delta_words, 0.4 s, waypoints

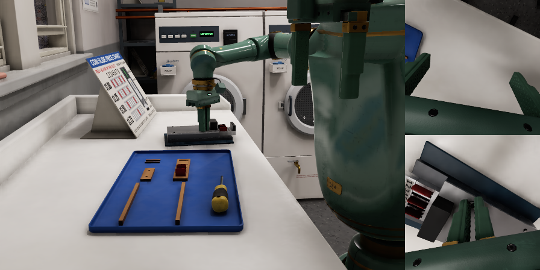R 0 304 1283, 0 100 0, -64 0 -77, 8. L 150 69 531, 0 100 0, 25 0 -97, 110. Base. Camera 355, 0 25 97, 100 2 0

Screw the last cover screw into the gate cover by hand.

R right 0 cw 47 close 3 L right 0 tipaway 0 B500500500
